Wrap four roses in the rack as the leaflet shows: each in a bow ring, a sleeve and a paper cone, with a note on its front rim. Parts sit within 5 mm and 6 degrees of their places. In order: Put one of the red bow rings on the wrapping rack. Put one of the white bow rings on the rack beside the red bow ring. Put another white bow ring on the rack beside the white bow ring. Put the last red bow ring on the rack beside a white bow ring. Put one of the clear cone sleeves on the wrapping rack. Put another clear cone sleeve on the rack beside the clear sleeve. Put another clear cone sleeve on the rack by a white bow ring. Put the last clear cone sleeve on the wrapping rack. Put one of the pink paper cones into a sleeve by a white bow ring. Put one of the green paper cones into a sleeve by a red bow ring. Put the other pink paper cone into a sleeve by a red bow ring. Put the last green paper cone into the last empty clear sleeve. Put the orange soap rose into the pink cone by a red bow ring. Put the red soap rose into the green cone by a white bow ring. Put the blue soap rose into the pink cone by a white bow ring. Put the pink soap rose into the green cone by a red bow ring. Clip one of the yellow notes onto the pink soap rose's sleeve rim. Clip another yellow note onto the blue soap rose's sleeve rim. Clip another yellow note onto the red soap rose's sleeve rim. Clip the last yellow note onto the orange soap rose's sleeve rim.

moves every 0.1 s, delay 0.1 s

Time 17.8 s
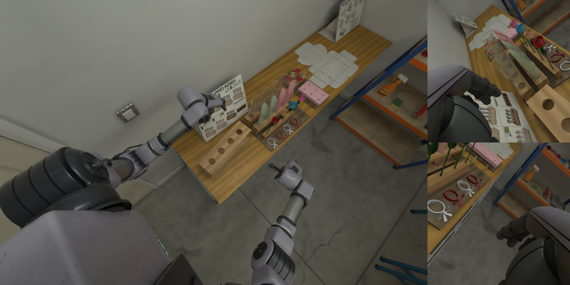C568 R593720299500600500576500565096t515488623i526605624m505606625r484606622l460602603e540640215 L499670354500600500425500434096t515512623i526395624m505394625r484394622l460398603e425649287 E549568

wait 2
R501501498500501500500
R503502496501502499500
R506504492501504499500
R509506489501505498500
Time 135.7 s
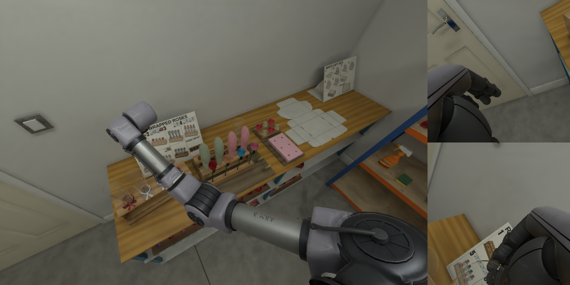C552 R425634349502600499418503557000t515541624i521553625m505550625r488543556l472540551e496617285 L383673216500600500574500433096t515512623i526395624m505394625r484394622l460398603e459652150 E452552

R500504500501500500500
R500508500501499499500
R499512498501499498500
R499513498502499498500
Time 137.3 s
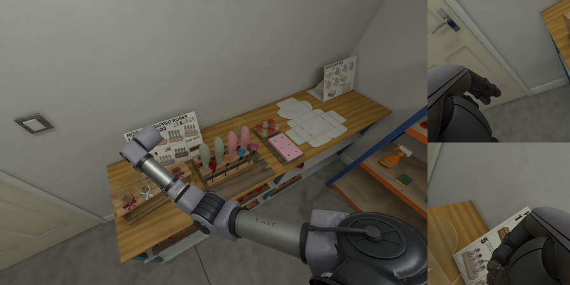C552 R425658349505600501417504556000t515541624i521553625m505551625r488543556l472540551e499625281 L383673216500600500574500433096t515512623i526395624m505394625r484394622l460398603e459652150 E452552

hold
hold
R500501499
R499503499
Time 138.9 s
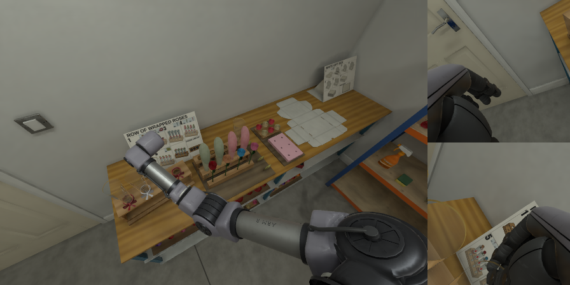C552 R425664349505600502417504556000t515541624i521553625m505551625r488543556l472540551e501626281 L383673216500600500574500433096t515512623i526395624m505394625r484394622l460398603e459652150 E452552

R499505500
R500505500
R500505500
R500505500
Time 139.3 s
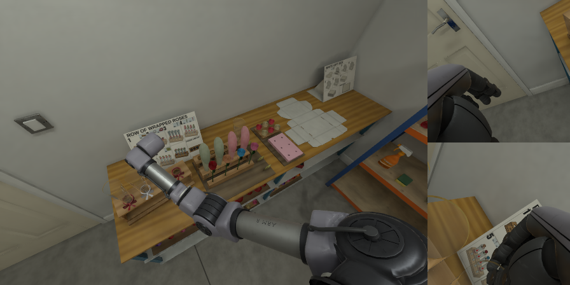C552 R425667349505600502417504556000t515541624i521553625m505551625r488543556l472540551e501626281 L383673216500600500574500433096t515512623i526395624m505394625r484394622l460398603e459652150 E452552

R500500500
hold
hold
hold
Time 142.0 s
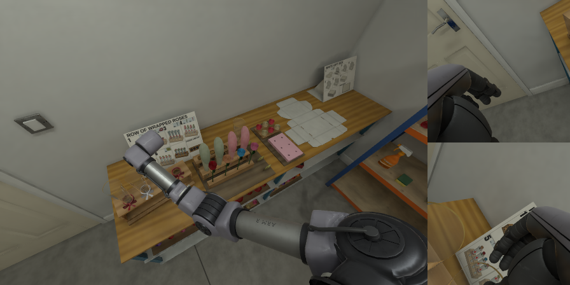C552 R425662349505600502417503556023t515528624i522565625m505566625r489540566l473537559e500626281 L383673216500600500574500433096t515512623i526395624m505394625r484394622l460398603e459652150 E452552

R510482507
R521488514
R531494520500501500500
R537497524500502500500
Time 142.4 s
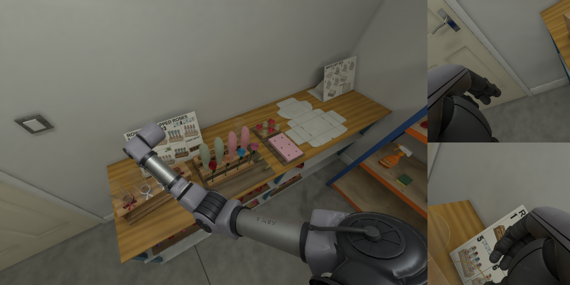C552 R430655352505600502417503556023t515528624i522565625m505566625r489540566l473537559e502626283 L383673216500600500574500433096t515512623i526395624m505394625r484394622l460398603e459652150 E452552

R539499527499502500500
R540500528
R540499528500501500500
R540500528500502500500
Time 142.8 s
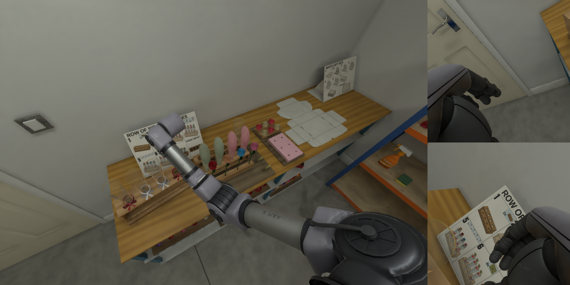C552 R446654363505600501418503558023t515528624i522565625m505566625r489540566l473537559e512631291 L383673216500600500574500433096t515512623i526395624m505394625r484394622l460398603e459651150 E452552

R540500528
R540499528499502501500
R541499528
R541499529500502500500
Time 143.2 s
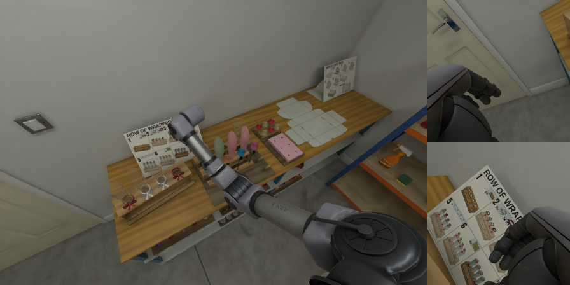C552 R463654375504600501420503560023t515528624i522565625m505566625r489540566l473537559e525633300 L383673216500600500574500433096t515512623i526395624m505394625r484394622l460398603e459651150 E452552

R541499528500502500500
R541499528
R542499528500501501500
R541499528500502501500
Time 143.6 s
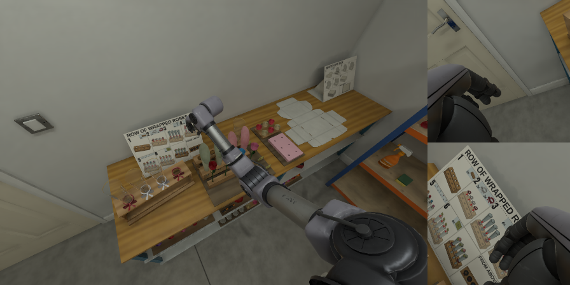C552 R483653389504600500421503562023t515528624i522565625m505566625r489540566l473537559e543631312 L383673216500600500574500433096t515512623i526395624m505394625r484394622l460398603e459652150 E452552

R540500527
R540500527499502500500
R540500527
R540500527500502500500
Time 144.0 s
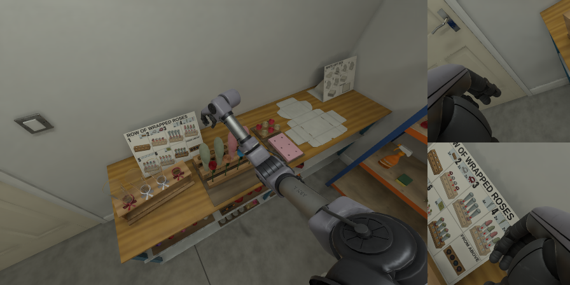C552 R498653399503600499423503563023t515528624i522565625m505566625r489540566l473537559e553628317 L383673216500600500574500433096t515512623i526395624m505394625r484394622l460398603e459651150 E452552

R539500527
R539499527500502501500
R540498528
R538499526500501500500
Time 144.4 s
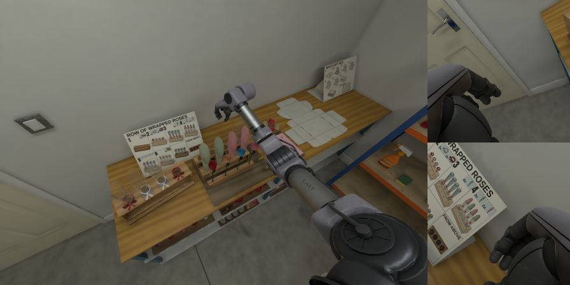C552 R515653411502600499424503565023t515528624i522565625m505566625r489540566l473537559e562621323 L383673216500600500574500433096t515512623i526395624m505394625r484394622l460398603e459651150 E452552

R534504523500502500500
R527511517
R518516511
R508518506
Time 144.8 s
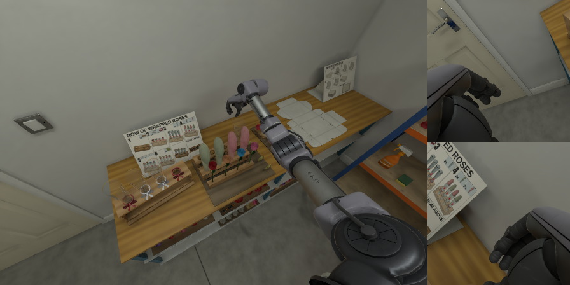C552 R530655420502600498426503567023t515528624i522565625m505566625r489540566l473537559e564613328 L383673216500600500574500433096t515512623i526395624m505394625r484394622l460398603e459652150 E452552

R502518503
R500515501
R501515500
R500515500
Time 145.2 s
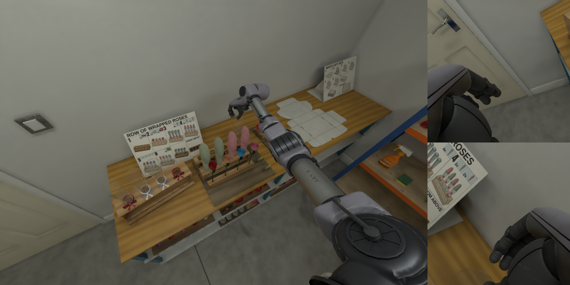C552 R532663422502600498426502567023t515528624i522565625m505566625r489540566l473537559e561611328 L383673216500600500574500433096t515512623i526395624m505394625r484394622l460398603e459652150 E452552

R500514500
R500511500
R500508500
hold
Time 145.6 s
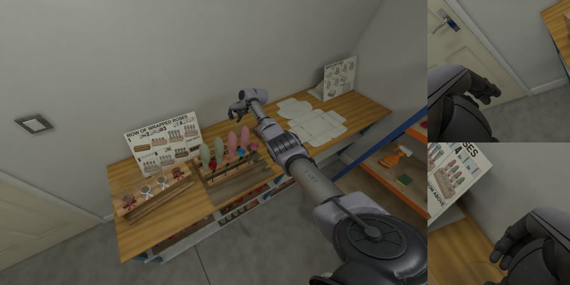C552 R532668422502600498426503567023t515528624i522565625m505566625r489540566l473537559e559611329 L383673216500600500574500433096t515512623i526395624m505394625r484394622l460398603e459652150 E452552

hold
Rt500499500
Rt500503500i500497500m500496500
Rt500504500i500496500m500495500
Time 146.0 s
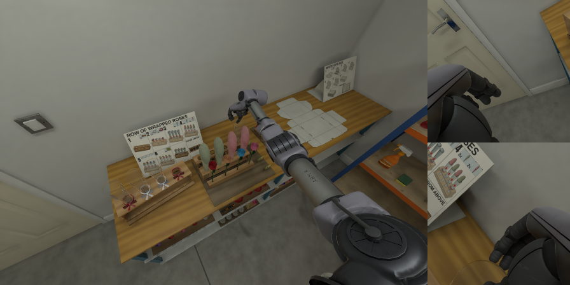C552 R532669422502600499426503567023t515528624i522565625m505565625r489540566l473537559e559611329 L383673216500600500574500433096t515512623i526395624m505394625r484394622l460398603e459652150 E452552

Ri500496500m500495500
Rt500503500i500496500m500495500
Rt500503500i500496500m500495500
Rt500503500i500496500m500495500
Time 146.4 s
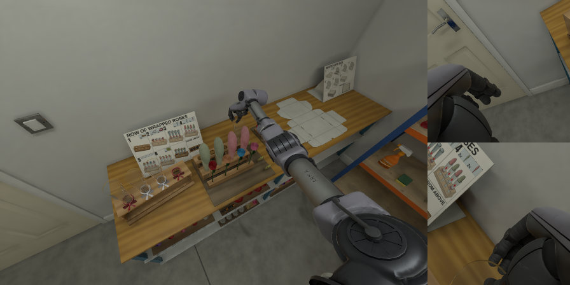C552 R532669422502600499426503567012t515532624i522560625m505559625r489540566l473537559e559611329 L383673216500600500574500433096t515512623i526395624m505394625r484394622l460398603e459652150 E452552

Rt500503500i500495500m500495500
Rt500503500i500495500m500495500
Rt500503501i500495500m500496500
Rt500504501i500496500
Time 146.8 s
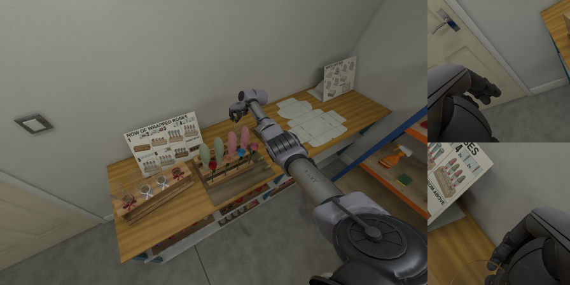C552 R532669422502600499426503567001t515537624i521554625m505552626r489540566l473537559e559611329 L383673216500600500574500433096t515512623i526395624m505394625r484394622l460398603e459652150 E452552

Rt500505500i500497500
Ri500499499m500499499
Rt500505498i500497499m500497499r500500499l500500499
Rt501507497i500496498m500496498r500500497l500500497
